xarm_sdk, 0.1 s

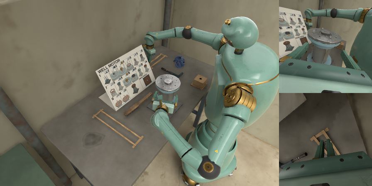R 614 -420 52, 0 0 -100, 69 -72 0, 9. L 407 119 199, -3 -99 -14, -100 4 0, 108. Base. Camera 374 871 952, 18 -69 -70, -97 -24 -1
right.set_servo_cartesian([613.9, -420.4, 52.0, 179.9, -0.1, 44.0])
right.set_gripper_position(72)
left.set_servo_cartesian([407.4, 119.3, 199.2, -178.9, -82.2, -93.1])
left.set_gripper_position(837)
base.move(0.0, 0.0, 0.0)

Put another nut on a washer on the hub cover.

right.set_servo_cartesian([593.3, -414.3, 74.4, 179.9, 0.0, 52.0])
right.set_gripper_position(56)
left.set_servo_cartesian([407.2, 119.4, 199.5, -178.7, -82.1, -93.3])
